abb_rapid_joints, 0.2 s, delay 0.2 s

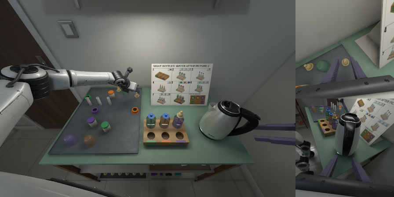R joints 80 80 -98 71 -36 69 -95, 470 -437 129, 28 67 -68, 92 -38 0, 55. L joints 88 35 -112 72 -110 35 41, 706 232 75, 60 -12 -79, -20 -98 0, 44. Torso joints 388. Base. Head 12 44. Camera 150 17 560, 70 15 -69, 21 -98 0
T_ROB_R: MoveAbsJ [79.6,80.5,-98.0,71.4,-35.8,68.5,-94.8], vmax, fine, tool0;
T_ROB_R: g_MoveTo 55.3;
T_ROB_L: MoveAbsJ [87.8,35.5,-112.0,71.5,-109.8,34.8,41.0], vmax, fine, tool0;
T_ROB_L: g_MoveTo 44.1;
Set_torso [387.5];
Set_base [0.0,0.0,0.0];
Set_head [11.9,44.0];

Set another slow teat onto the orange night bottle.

T_ROB_L: MoveAbsJ [85.4,33.5,-111.8,67.8,-109.7,33.1,40.0], vmax, fine, tool0;
Set_head [11.8,44.0];
